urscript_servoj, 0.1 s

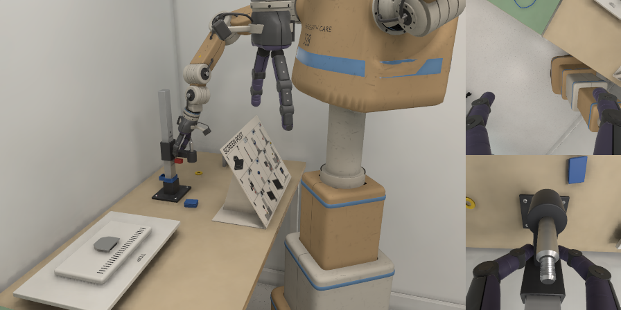R joints 75 49 -122 85 -36 -27 67, 422 -448 940, 32 -20 -93, 55 84 1, 24, tips 0 -20 146, 0 21 146. L joints -26 146 27 114 -55 38 -117, 351 348 1290, 0 0 -100, 0 -100 0, 126, tips 0 75 146, 0 -74 147. Torso joints 727. Base. Camera 558 925 1447, -23 -91 -36, -97 25 -3
servoj([1.3039, 0.8576, -2.1380, 1.4759, -0.6318, -0.4641, 1.1623]) # right
rq_move(206) # right
set_thumb([0.000, -0.020, 0.146]) # right
set_index([0.000, 0.021, 0.146]) # right
servoj([-0.4487, 2.5550, 0.4655, 1.9884, -0.9521, 0.6671, -2.0376]) # left
rq_move(0) # left
set_thumb([0.000, 0.075, 0.146]) # left
set_index([0.000, -0.074, 0.147]) # left
set_torso([0.727])
set_base([0.000, 0.000, 0.0000])

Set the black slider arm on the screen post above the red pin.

servoj([1.3036, 0.8583, -2.1386, 1.4759, -0.6310, -0.4635, 1.1612]) # right
rq_move(160) # right
set_thumb([0.000, -0.034, 0.146]) # right
set_index([0.000, 0.035, 0.146]) # right
set_base([0.000, 0.000, -0.0001])
